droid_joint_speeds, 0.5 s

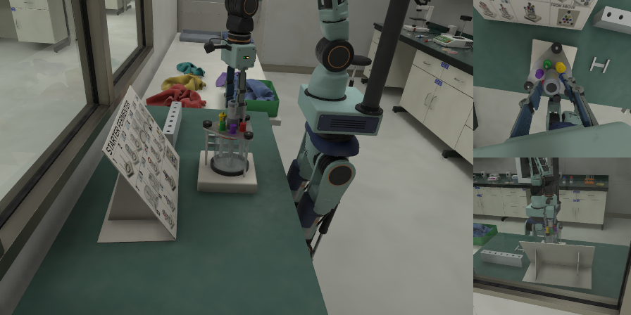R joints -1 12 33 118 -9 52 14, 368 201 257, 0 0 -100, 43 -90 0, 50. Torso joints 457. Base. Camera 429 1184 642, -7 -86 -50, -100 4 8

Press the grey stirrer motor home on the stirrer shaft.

[0.05, -0.18, 0.02, -0.13, 0.13, 0.27, -0.12, 0.35, 0.000, 0.000, 0.000, 0.000]
